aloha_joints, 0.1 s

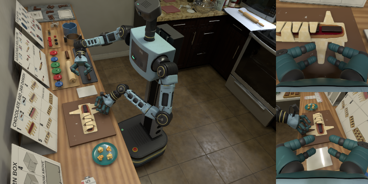R joints 14 53 -13 122 94 -61 53, 459 -129 166, 31 81 -50, 93 -36 0, 29, tips 19 -23 109, 19 23 109, -19 23 109, -19 -23 109. L joints 13 33 -55 129 -11 -75 145, 447 69 29, 76 -14 -63, -18 -98 0, 25, tips 19 21 109, 19 -21 109, -19 -21 109, -19 21 109. Torso joints 712. Base. Camera 759 940 1076, -42 -59 -69, -86 51 8
[0.230, 0.582, -0.959, 2.253, -0.183, -1.314, 2.528, 0.23, 0.019, 0.021, 0.109, 0.019, -0.021, 0.109, -0.019, -0.021, 0.109, -0.019, 0.021, 0.109, 0.247, 0.928, -0.230, 2.123, 1.640, -1.059, 0.928, 0.26, 0.019, -0.023, 0.109, 0.019, 0.023, 0.109, -0.019, 0.023, 0.109, -0.019, -0.023, 0.109, 0.712, 0.000, 0.000, 0.000]

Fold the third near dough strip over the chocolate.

[0.224, 0.591, -0.956, 2.255, -0.183, -1.306, 2.531, 0.16, 0.019, 0.018, 0.107, 0.019, -0.015, 0.106, -0.019, -0.015, 0.106, -0.019, 0.015, 0.106, 0.246, 0.928, -0.230, 2.122, 1.640, -1.059, 0.928, 0.26, 0.019, -0.022, 0.109, 0.019, 0.023, 0.109, -0.019, 0.023, 0.109, -0.019, -0.024, 0.109, 0.712, 0.000, 0.000, 0.000]
